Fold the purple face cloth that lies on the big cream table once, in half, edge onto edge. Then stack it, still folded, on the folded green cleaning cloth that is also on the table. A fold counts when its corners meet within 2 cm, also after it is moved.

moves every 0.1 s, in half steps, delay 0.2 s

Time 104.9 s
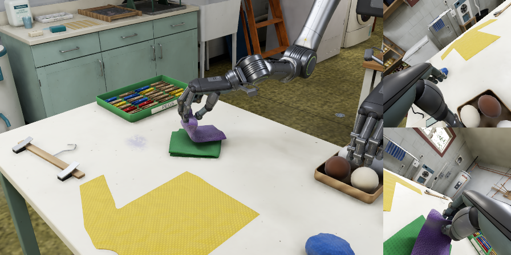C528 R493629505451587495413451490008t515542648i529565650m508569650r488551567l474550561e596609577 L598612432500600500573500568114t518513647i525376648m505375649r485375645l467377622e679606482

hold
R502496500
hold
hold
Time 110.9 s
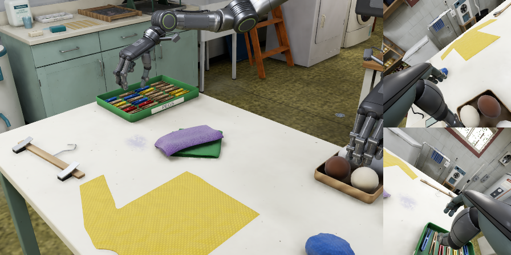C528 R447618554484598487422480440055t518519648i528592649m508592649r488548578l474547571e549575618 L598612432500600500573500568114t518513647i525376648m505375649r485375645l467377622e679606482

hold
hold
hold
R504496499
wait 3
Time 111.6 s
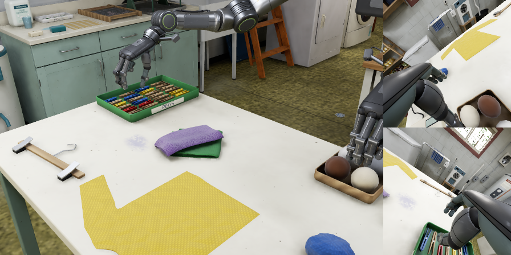C528 R447618554484598487422479440055t518519648i528592649m508592649r488548578l474547571e549575618 L598612432500600500573500568114t518513647i525376648m505375649r485375645l467377622e679606482

hold
hold
hold
hold
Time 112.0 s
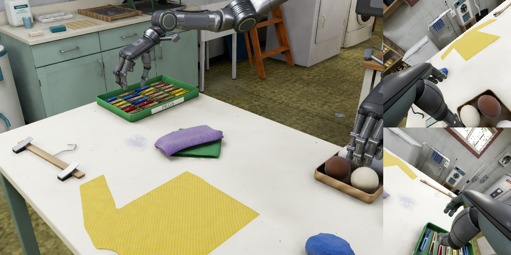C528 R447618554484598487422479440055t518519648i528592649m508592649r488548578l474547571e549575618 L598612432500600500573500568114t518513647i525376648m505375649r485375645l467377622e679606482

hold
hold
hold
hold
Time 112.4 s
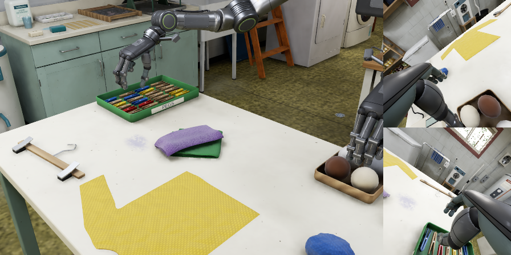C528 R447618554484598487422479440055t518519648i528592649m508592649r488548578l474547571e549575618 L598612432500600500573500568114t518513647i525376648m505375649r485375645l467377622e679606482

done
